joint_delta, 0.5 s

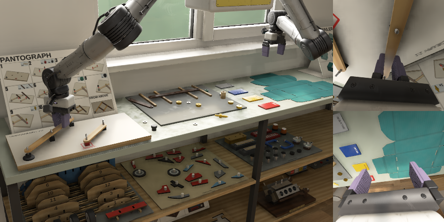R joints -36 17 35 133 34 -106 -12, 164 -447 189, 0 0 -100, 0 -100 0, 94. L joints -52 46 26 85 64 -57 -73, 85 653 59, 0 -1 -100, 72 69 -1, 21. Torso joints 500. Base. Camera -1130 929 600, 80 -47 -38, -50 -87 2

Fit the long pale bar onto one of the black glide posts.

R501501500500500500500500 L519495485481501510488479 B500500500
